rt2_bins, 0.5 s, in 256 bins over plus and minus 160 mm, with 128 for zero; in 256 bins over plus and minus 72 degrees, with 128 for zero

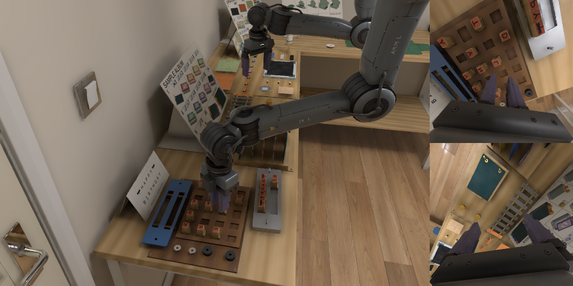R 340 -272 210, 0 0 -100, 71 71 0, 94. L 368 331 79, 0 0 -100, -81 58 0, 24. Base. Camera 238 953 735, 18 -79 -58, -98 -20 -2

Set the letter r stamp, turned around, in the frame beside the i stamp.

0 128 128 128 128 128 128 0 143 146 129 128 128 163 190 128 128 128
